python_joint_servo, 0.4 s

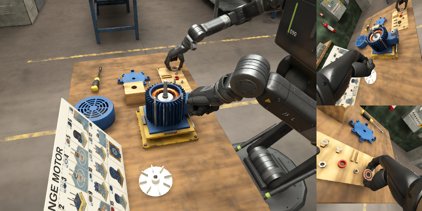R joints 0 60 -14 107 30 -57 46, 422 -418 22, 0 0 -100, 97 -26 0, 34, tips 15 24 124, 23 72 125, 7 73 125, -9 40 60, -21 39 55. L joints 55 44 -32 96 77 -85 -20, 510 220 236, 1 0 -100, -58 82 0, 0, tips 34 -65 102, 21 -42 64, 6 -40 64, -10 -38 59, -22 -37 54. Torso joints 305. Base. Camera 730 690 702, -14 -76 -64, -98 20 -1
right.servo_j([-0.003, 1.041, -0.252, 1.873, 0.524, -0.991, 0.804])
right.gripper.move(0.034)
right.move_thumb(0.015, 0.024, 0.124)
right.move_index(0.023, 0.072, 0.125)
right.move_middle(0.007, 0.073, 0.125)
right.move_ring(-0.009, 0.040, 0.060)
right.move_little(-0.021, 0.039, 0.055)
left.servo_j([0.951, 0.760, -0.567, 1.677, 1.343, -1.475, -0.350])
left.gripper.move(0.000)
left.move_thumb(0.034, -0.065, 0.102)
left.move_index(0.021, -0.042, 0.064)
left.move_middle(0.006, -0.040, 0.064)
left.move_ring(-0.010, -0.038, 0.059)
left.move_little(-0.022, -0.037, 0.054)
torso.move(0.305)
base.move(0.000, 0.000, 0.000)

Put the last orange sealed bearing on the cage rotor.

right.servo_j([0.084, 1.022, -0.272, 1.954, 0.526, -1.131, 0.825])
right.gripper.move(0.019)
right.move_thumb(0.016, 0.036, 0.122)
right.move_index(0.023, 0.066, 0.124)
right.move_middle(0.006, 0.067, 0.124)
right.move_ring(-0.009, 0.041, 0.057)
right.move_little(-0.021, 0.040, 0.052)
left.servo_j([0.998, 0.763, -0.556, 1.682, 1.366, -1.521, -0.328])
left.move_ring(-0.010, -0.038, 0.058)
left.move_little(-0.022, -0.037, 0.055)
